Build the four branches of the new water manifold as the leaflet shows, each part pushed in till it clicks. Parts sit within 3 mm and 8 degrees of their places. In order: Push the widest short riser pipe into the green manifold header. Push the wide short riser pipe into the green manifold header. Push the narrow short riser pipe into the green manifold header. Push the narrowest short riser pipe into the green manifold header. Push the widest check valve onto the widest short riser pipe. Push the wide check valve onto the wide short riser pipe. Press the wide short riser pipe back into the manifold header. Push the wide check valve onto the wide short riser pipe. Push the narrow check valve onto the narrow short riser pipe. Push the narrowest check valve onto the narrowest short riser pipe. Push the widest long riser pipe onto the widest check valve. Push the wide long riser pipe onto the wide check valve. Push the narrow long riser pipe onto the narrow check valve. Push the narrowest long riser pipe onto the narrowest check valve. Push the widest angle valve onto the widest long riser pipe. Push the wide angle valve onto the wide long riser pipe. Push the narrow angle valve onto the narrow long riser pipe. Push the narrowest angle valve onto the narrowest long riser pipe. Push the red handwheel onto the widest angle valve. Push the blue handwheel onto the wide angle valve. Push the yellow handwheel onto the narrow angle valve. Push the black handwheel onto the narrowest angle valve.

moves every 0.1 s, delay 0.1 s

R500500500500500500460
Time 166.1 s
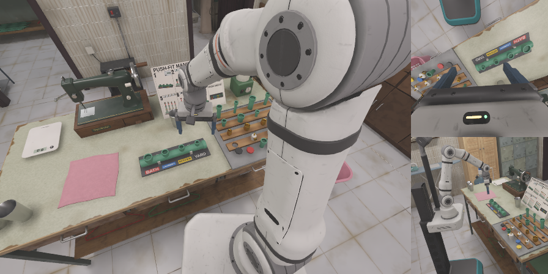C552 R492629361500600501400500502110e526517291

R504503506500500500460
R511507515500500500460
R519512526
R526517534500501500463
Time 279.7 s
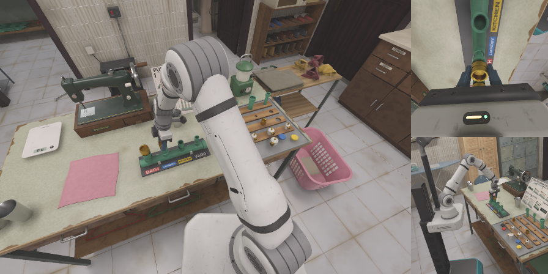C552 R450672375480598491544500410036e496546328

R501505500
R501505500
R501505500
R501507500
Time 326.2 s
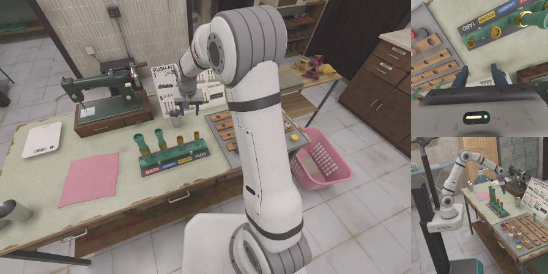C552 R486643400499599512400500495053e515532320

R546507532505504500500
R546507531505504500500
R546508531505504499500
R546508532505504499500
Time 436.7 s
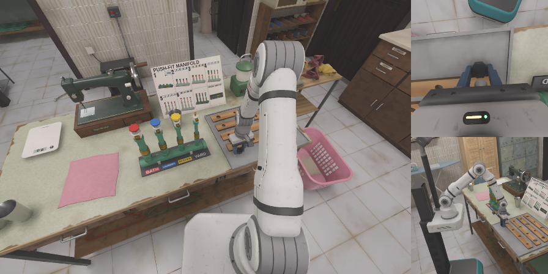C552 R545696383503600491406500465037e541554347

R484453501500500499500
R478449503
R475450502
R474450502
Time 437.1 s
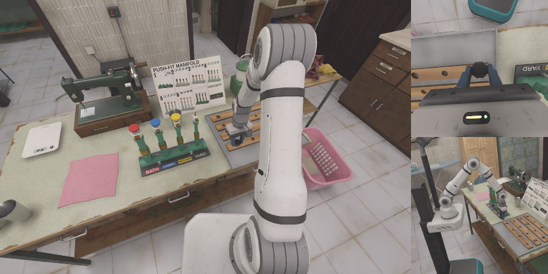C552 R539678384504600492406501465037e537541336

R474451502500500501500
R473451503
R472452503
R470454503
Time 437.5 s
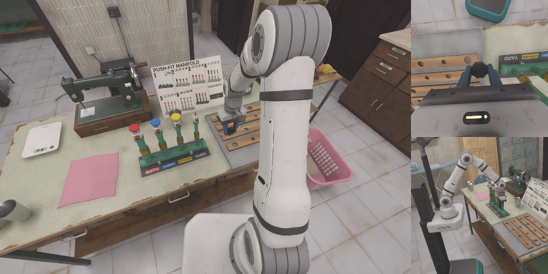C552 R528657385503600492406501465037e532532324

R467455504
R464457504
R462460504
R458465504
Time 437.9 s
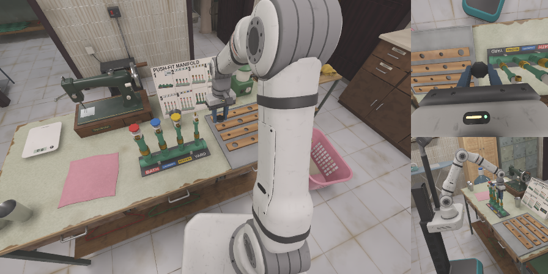C552 R515638387503600492406501465036e528527316

R456470505
R457478505
R462488504
R475502503
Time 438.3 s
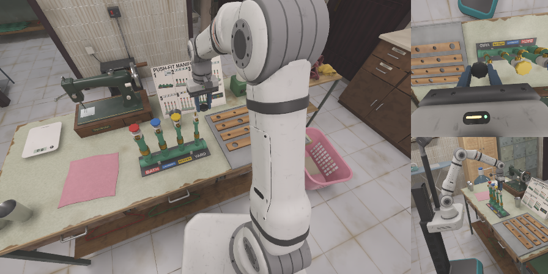C552 R497625389504600492406501466036e522526314

R487512501
R496511501
hold
hold
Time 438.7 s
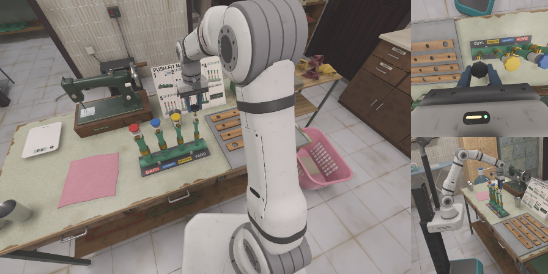C552 R490628390503600492406500465036e518528316

hold
R500501500
R501503500
R501505500
R501506500
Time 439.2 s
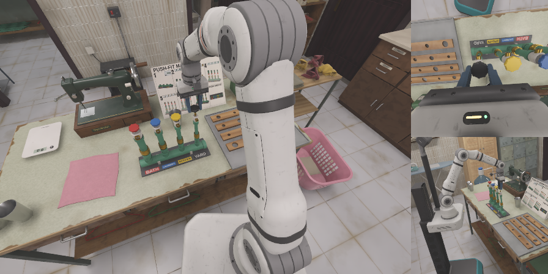C552 R490628390503600492406500465036e518528316

R501506499
R501505499
R500505500
R500505501
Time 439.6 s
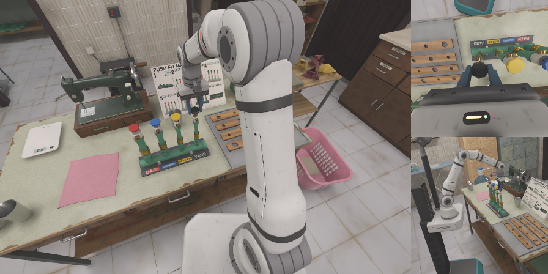C552 R490631390503600492406500465036e518529317

R500505500
R500505500
R500505500
R500505500
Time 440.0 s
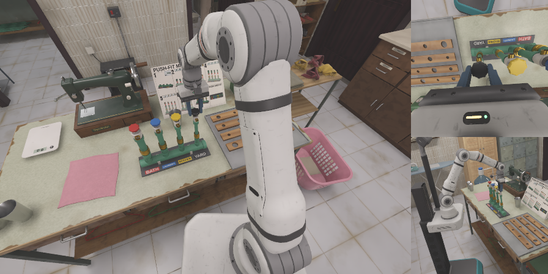C552 R490633390503600492406500465036e518530318

R500507500
R500508500
hold
hold
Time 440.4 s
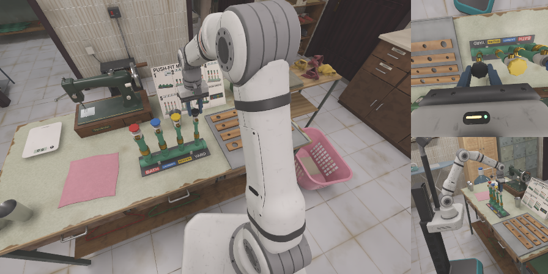C552 R490633390503600492406500465036e518530319

R500503500
R500500500
R500499500
hold
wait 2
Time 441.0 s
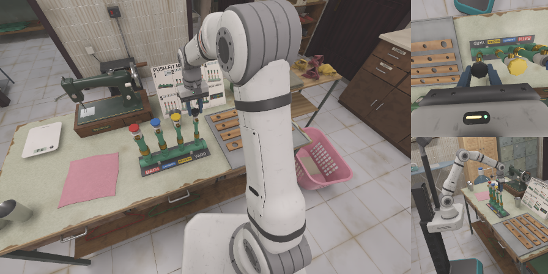C552 R490633390503600492406500465036e518530318

hold
R500498500
hold
hold
R500500499
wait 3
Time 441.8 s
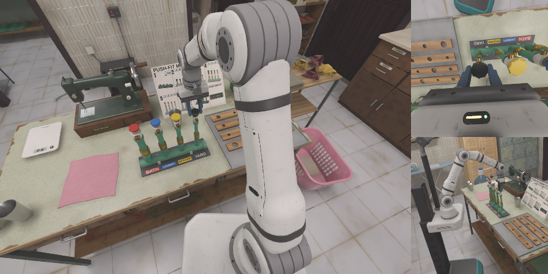C552 R490633390503600492406500465036e518530318

R500500500500500500515
R500500500500500500510
hold
hold
R500499500500500500510
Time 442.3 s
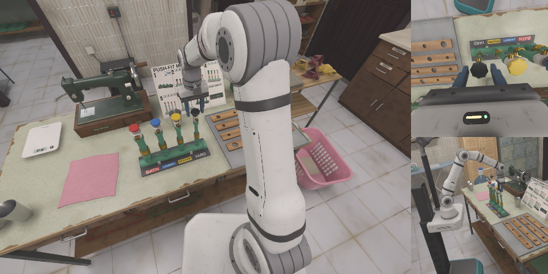C552 R490633390503600492406500465046e518530318

R500490500
R500478499
R502470494
R505469486
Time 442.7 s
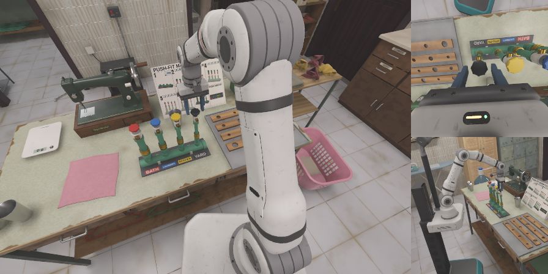C552 R490629390503600492406500465056e518529316

R509471474
R513473462
R515477457
R515482458
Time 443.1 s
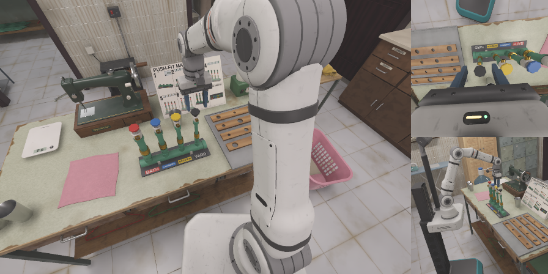C552 R493617380503600492406500465056e523522304

R513487465
R510491473
R505494484
hold
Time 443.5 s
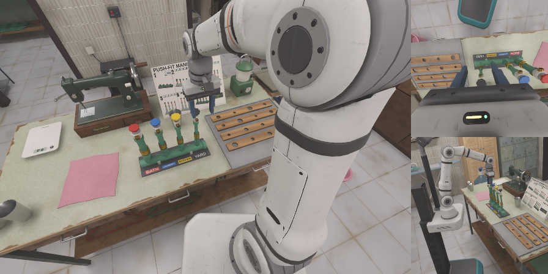C552 R499611366503600493406500465056e529516290

R500500500
hold
hold
hold
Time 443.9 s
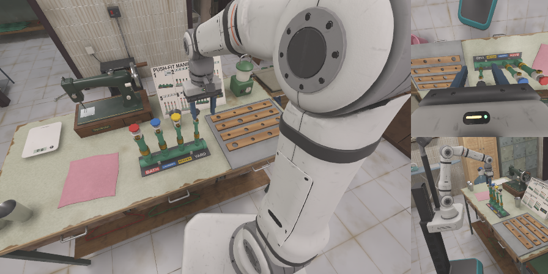C552 R499610364503600492406500465056e529516288

hold
hold
hold
hold
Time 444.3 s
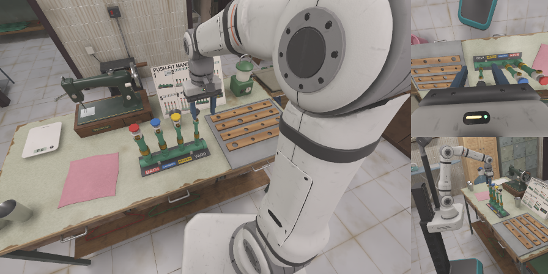C552 R499610364503600492406500465056e529516288

hold
hold
hold
hold
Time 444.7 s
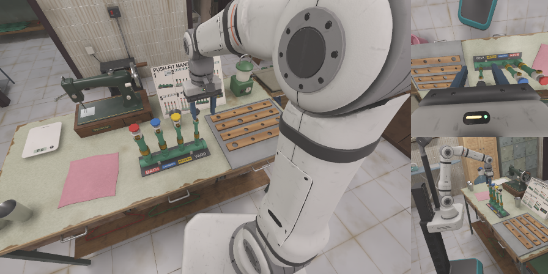C552 R499610364503600492406500465056e529516288

done
